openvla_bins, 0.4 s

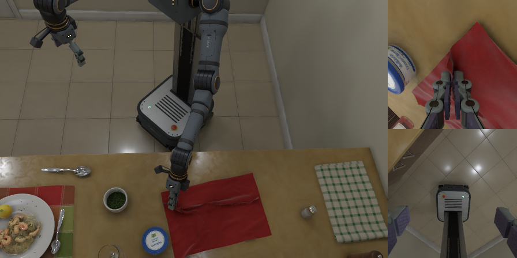R -415 -251 1090, -8 45 89, -75 -62 24, 106. L -83 296 1264, -17 85 49, 48 -37 80, 2. Camera 1295, 8 -45 -89

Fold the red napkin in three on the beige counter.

128 128 128 128 128 128 255 122 136 123 118 126 128 75
